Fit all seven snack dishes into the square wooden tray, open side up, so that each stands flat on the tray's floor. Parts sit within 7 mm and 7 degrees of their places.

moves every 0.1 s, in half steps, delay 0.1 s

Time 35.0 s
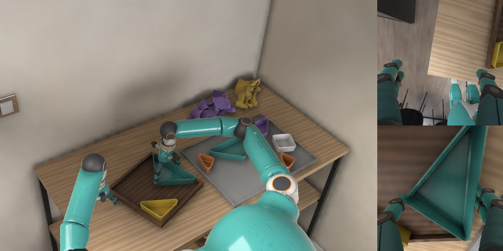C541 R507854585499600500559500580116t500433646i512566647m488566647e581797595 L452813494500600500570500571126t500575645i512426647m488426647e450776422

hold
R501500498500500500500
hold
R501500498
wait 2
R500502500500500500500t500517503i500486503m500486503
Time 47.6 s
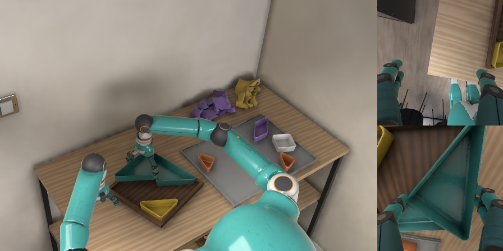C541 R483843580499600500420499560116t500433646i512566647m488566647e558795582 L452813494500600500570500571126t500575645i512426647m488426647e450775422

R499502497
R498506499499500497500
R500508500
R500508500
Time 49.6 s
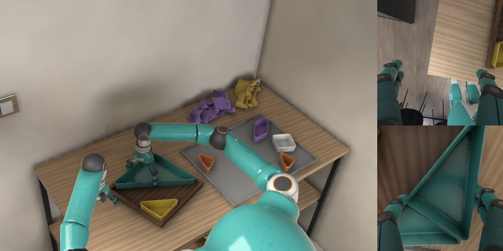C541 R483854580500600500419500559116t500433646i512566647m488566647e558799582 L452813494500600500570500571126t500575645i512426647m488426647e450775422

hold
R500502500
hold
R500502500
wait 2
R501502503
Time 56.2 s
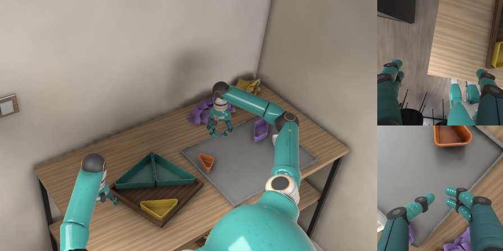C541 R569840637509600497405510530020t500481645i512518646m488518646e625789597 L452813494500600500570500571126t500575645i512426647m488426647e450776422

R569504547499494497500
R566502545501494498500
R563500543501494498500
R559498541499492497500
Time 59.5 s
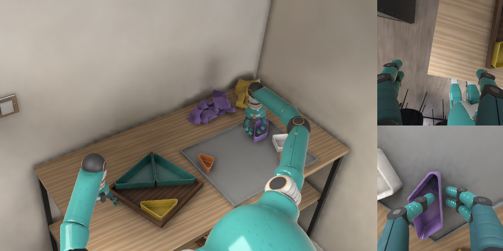C541 R608855660514599498402514515015t500483645i512515646m488515647e634793595 L452813494500600500570500571126t500575645i512426647m488426647e450775422

Rt500504500i500496500m500495500
Rt500504500i500496500m500495500
Rt500504500i500496500m500495500
Rt500504500i500496500m500495500
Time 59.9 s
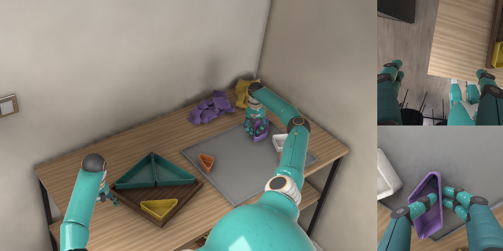C541 R608855660514599498402514515005t500488645i512511646m488510647e634793595 L452813494500600500570500571126t500575645i512426647m488426647e450775422

Rt500504501i500496501m500495500
Rt500504500i500496500m500499499
Rt500502500i500495500m500500499
Rt500505497i500496498m500494497
Rt500516492i500488494m500485494
Rt500525485i500481489m500477489
Rt500527483i500479488m500477488
Ri500480489
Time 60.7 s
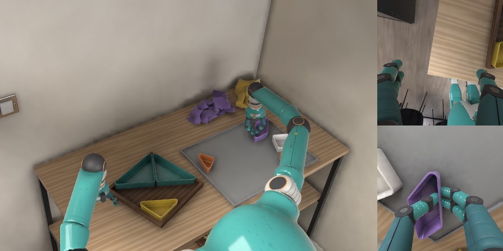C541 R608856660514599498402514515000t500492645i512506646m488506646e634793595 L452813494500600500570500571126t500575645i512426647m488426647e450775422

hold
hold
R500490500
R500478500
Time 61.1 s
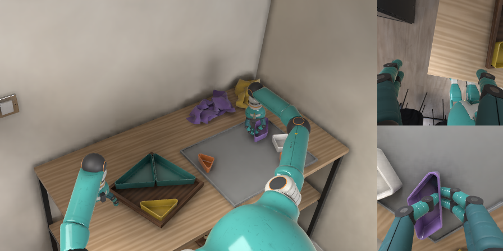C541 R608855660514599498402514515000t500492645i512506646m488506646e634793595 L452813494500600500570500571126t500575645i512426647m488426647e450775422

R500470500
R500466500
R500460500
R497456501
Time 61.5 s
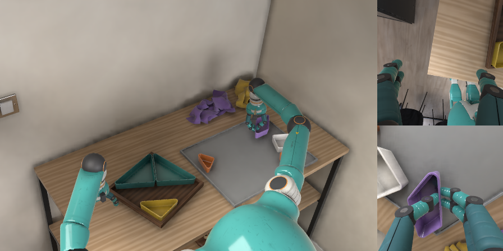C541 R608847660514599498402514515000t500492645i512506646m488506646e634791595 L452813494500600500570500571126t500575645i512426647m488426647e450775422

R490456490501504498500
R477462480
R467474467500504500500
R458486459500506500500
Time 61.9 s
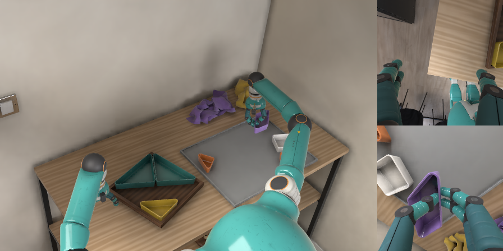C541 R603840656514599498403514518000t500492645i512506646m488506646e635789594 L452813494500600500570500571126t500575645i512426647m488426647e450775422

R454494454498508499500
R452498450498506499500
R448498448500506500500
R448498445500506500500
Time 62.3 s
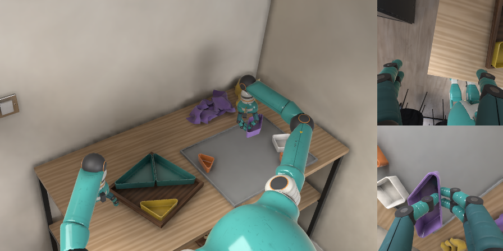C541 R592839645514599497404515523000t500492645i512506646m488506646e636788593 L452813494500600500570500571126t500575645i512426647m488426647e450775422

R446498444500508500500e496490499
R445500443500508500500
R443500442499508502500
R441500441499508502500
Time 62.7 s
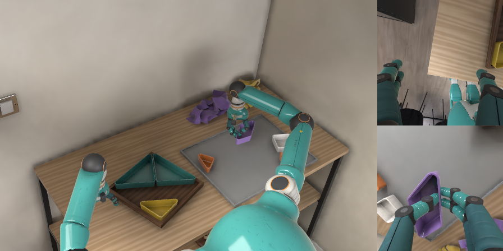C541 R580839632514599496405514529000t500492645i512506646m488506646e635787593 L452813494500600500570500571126t500575645i512426647m488426647e450776422

R442500439500508500500
R442498436500508500500
R439498437500506500500
R440500439498508499500
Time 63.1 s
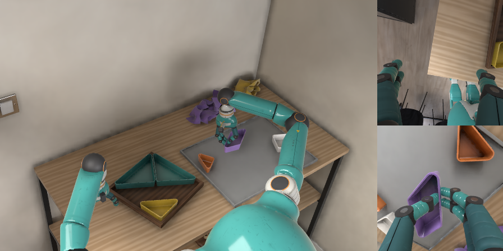C541 R567839618513599496407514534000t500492645i512506646m488506646e629788595 L452813494500600500570500571126t500575645i512426647m488426647e450776422

R438500438498508499500
R438496438500508500500
R441496438500508500500e454498507
R440498439500508500500
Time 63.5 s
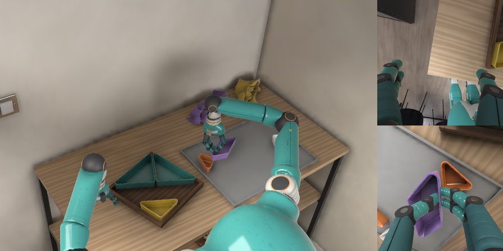C541 R554839605514599495409515540000t500492645i512506646m488506646e619789598 L452813494500600500570500571126t500575645i512426647m488426647e450775422

R440498439499508502500
R443500442499508502500
R445500443500508500500
R444498440500508500500
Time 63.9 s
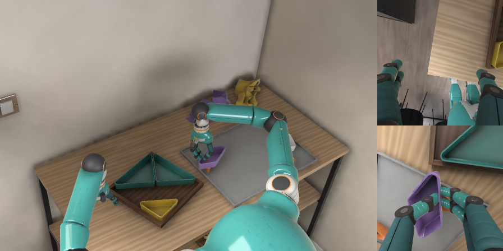C541 R541839592513599494412514545000t500492645i512506646m488506646e607791599 L452813494500600500570500571126t500575645i512426647m488426647e450775422

R443498442500508500500
R445500446500508500500e441496494
R448502448500508500500
R452500450500506500500
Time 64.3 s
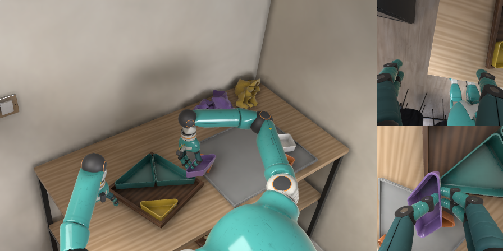C541 R528839579512599493415514551000t500492645i512506646m488506646e594791597 L452813494500600500570500571126t500575645i512426647m488426647e450775422

R455500452500506500500
R458500455500506500500
R460498456500506500500
R462498460500506500500
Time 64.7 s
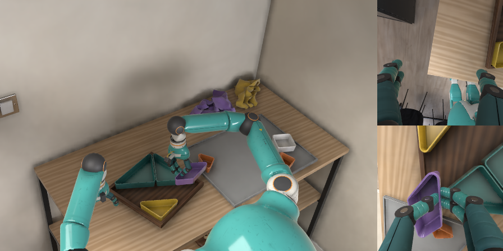C541 R518839568512599493418514555000t500492645i512506646m488506646e583791595 L452813494500600500570500571126t500575645i512426647m488426647e450775422

R465500462500506500500
R470502465500506500500
R476510474
R482518483500504500500
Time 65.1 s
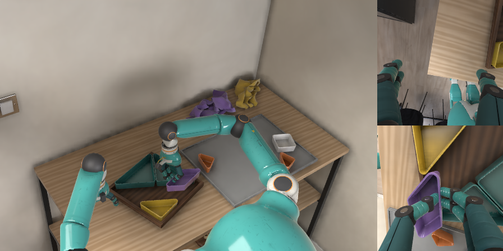C541 R512840562512599492420514558000t500492645i512506646m488506646e575792592 L452813494500600500570500571126t500575645i512426647m488426647e450775422

R491522492
R498520499
R502512501
hold
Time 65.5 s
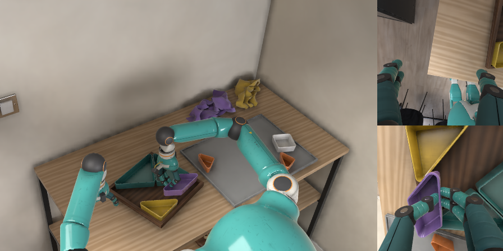C541 R511844561512599492420514559000t500492645i512506646m488506646e574795591 L452813494500600500570500571126t500575645i512426647m488426647e450775422

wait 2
R498502499503500499500
R498504499504500498500
R498506499504498498500
R500508500504498498500
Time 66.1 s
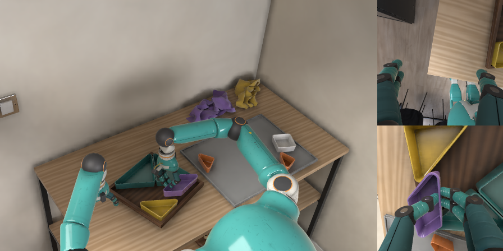C541 R511845561512599494420514559000t500492645i512506646m488506646e573795591 L452813494500600500570500571126t500575645i512426647m488426647e450775422

R500510500502500497500
R500510500
R500510500
R500508500
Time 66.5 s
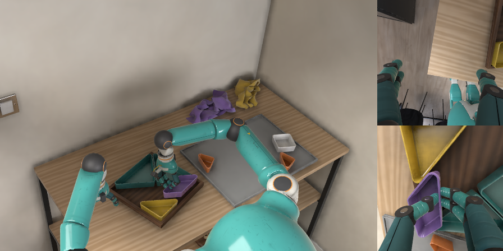C541 R511847561514599495420514559000t500492645i512506646m488506646e572796591 L452813494500600500570500571126t500575645i512426647m488426647e450775422

R500508500
R500508500
R500510500e500498500
R500510500
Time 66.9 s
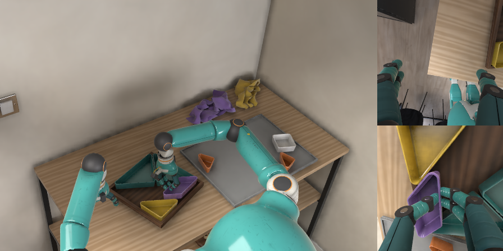C541 R511849561514599495420514559000t500492645i512506646m488506646e572796591 L452813494500600500570500571126t500575645i512426647m488426647e450775422

R502508501
R502508501
R499508502
R499510502
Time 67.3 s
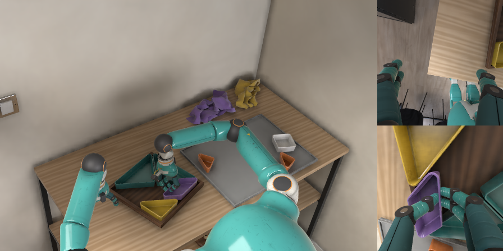C541 R511852561514599495420514559000t500492645i512506646m488506646e572797591 L452813494500600500570500571126t500575645i512426647m488426647e450775422

R500510500
R501508498
R501506498i500481490
R500506500
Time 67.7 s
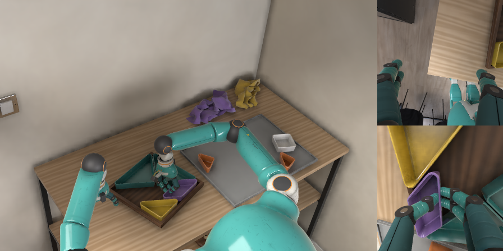C541 R511854561514599495420514559000t500492645i512506646m488506646e572798591 L452813494500600500570500571126t500575645i512426647m488426647e450775422

R500504500
R500502500
R500502500
hold
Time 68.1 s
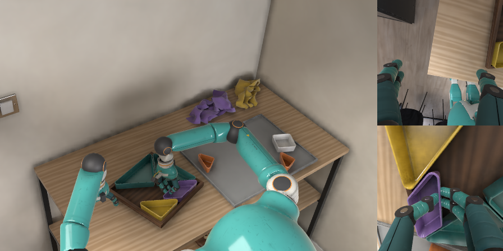C541 R511855561514599495420514559000t500492645i512506646m488506646e572799591 L452813494500600500570500571126t500575645i512426647m488426647e450775422

R500502500
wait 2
R500502500t500514493i500490496m500488495
Rt500499500i500499500m500499500
Rt500498500i500501500m500501500
Rt500498500i500503500m500503500
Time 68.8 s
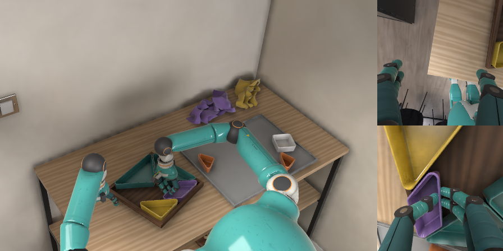C541 R511855561514599495420514559001t500490645i512507646m488507647e572799591 L452813494500600500570500571126t500575645i512426647m488426647e450775422

Rt500497500i500504500m500504500
Rt500492500i500509500m500510500
Rt500492500
hold
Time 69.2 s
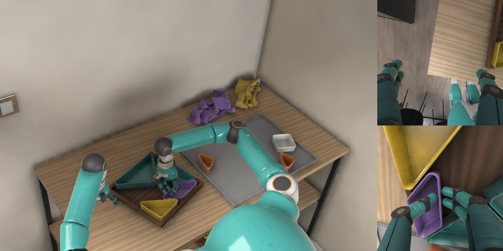C541 R511855561514599495420514559014t500483645i512514646m488515647e572799591 L452813494500600500570500571126t500575645i512426647m488426647e450776422

Ri500503500
hold
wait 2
R498492499
R497482501
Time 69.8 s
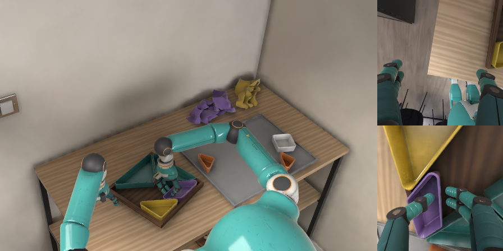C541 R511855561514599495420514559020t500481645i512517646m488518647e572799591 L452813494500600500570500571126t500575645i512426647m488426647e450776422

R496472502
R496466502
R497460505499508502500
R499456512499516502500
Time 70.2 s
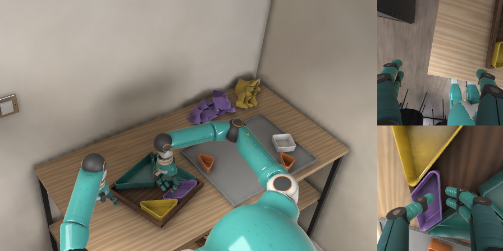C541 R510847561513599495422514561020t500481645i512517646m488518647e572795591 L452813494500600500570500571126t500575645i512426647m488426647e450775422

R509462526500520500500
R522470539500524500500
R533484547500526500500
R540496551500526500500e559490521
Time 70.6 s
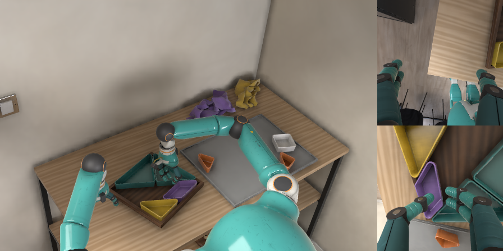C541 R513841568512599493432513572020t500481645i512517646m488518647e579792593 L452813494500600500570500571126t500575645i512426647m488426647e450775422

R542498553499528502500
R543498554501530503500
R545500555500530500500
R545498558500532500500
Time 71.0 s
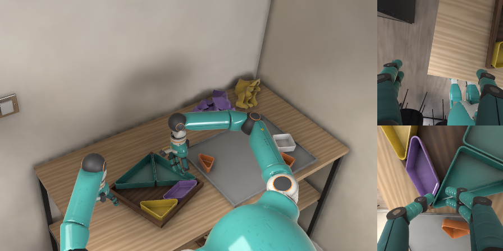C541 R523840579509599491449513585020t500481645i512517646m488518647e592791597 L452813494500600500570500571126t500575645i512426647m488426647e450775422

R547500559500534500500
R547502559502532501500
R545502558502532501500
R543500554501534503500
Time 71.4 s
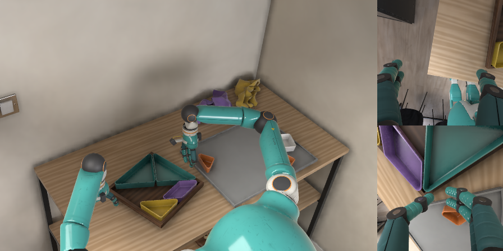C541 R533841592505599489472512595020t500481645i512517646m488518647e606791599 L452813494500600500570500571126t500575645i512426647m488426647e450775422

R542500553499534502500e550492498
R540502551500532500500e541488497
R538500548502530501500
R538498543502530501500
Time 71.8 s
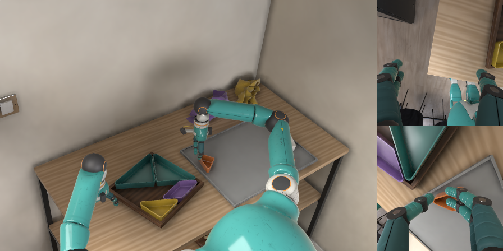C541 R543841605501599488499512599020t500481645i512517646m488518647e616789598 L452813494500600500570500571126t500575645i512426647m488426647e450776422

R535500541502530501500
R530506538502528501500
R524512529500526500500
R517518521500524500500
